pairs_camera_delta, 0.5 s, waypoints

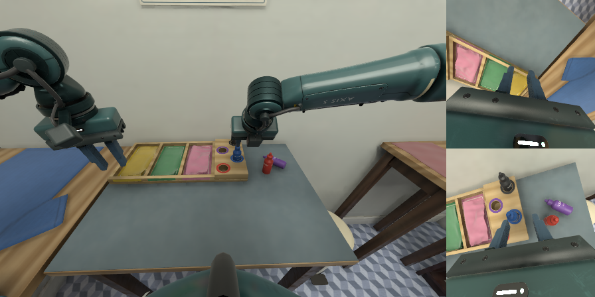R 77 -18 469, 0 35 94, 100 0 0, 48. L -254 31 342, 0 73 68, -95 21 -22, 29. Base. Head 0 37. Camera 395, 0 -80 -60

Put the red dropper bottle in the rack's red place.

R: position x=+55 y=+1 z=-4 rotation rx=+0.0 ry=-0.1 rz=+0.1 grip=+3 | L: position x=+0 y=+0 z=+0
